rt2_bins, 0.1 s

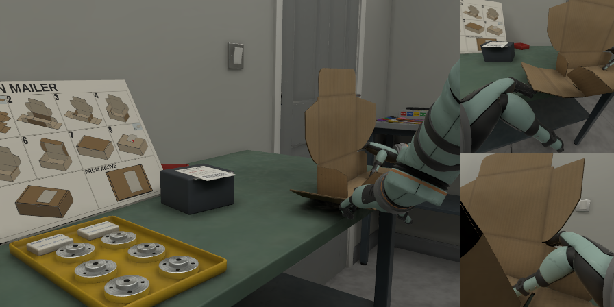R 571 -97 37, 33 77 -54, 82 5 57, 81, tips 20 -9 104, 18 89 104, 3 90 105. L 366 249 29, 6 -74 -67, -99 -10 2, 81, tips 13 11 103, 17 -89 104, 4 -90 105. Base. Camera 68 985 276, 65 -74 -18, -75 -66 0

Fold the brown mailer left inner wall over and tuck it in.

0 128 128 128 128 128 128 0 128 128 128 128 128 128 128 128 128 134 124 136 130 128 128 0 128 128 128 128 128 128 128 128 128 128 128 128
